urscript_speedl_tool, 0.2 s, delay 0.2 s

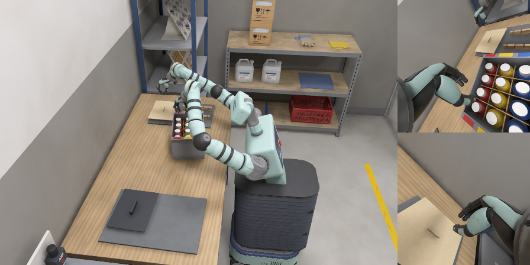R -252 1139 1980, -9 100 2, -98 -9 16, 19, tips 13 23 104, 17 54 106, 3 55 105. L -100 1029 1575, 9 100 3, 85 -6 -53, 33, tips 13 -16 105, 18 -62 105, 3 -62 105. Base. Camera 1307, -1 60 80, 100 1 0

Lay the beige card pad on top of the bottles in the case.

speedl(in_tool([0.002, -0.012, 0.148, 0.00, 0.00, 0.00]), a=5) # right
rq_move(205) # right
set_thumb([0.004, 0.004, 0.000]) # right
set_index([0.000, 0.005, 0.000]) # right
set_middle([0.000, 0.000, 0.000]) # right
speedl(in_tool([-0.188, 0.138, -0.059, 0.31, -0.16, -0.45]), a=5) # left
rq_move(150) # left
set_thumb([0.000, 0.000, 0.000]) # left
set_index([0.000, 0.000, 0.000]) # left
set_middle([0.000, 0.000, 0.000]) # left
set_base([0.000, 0.000, 0.00])
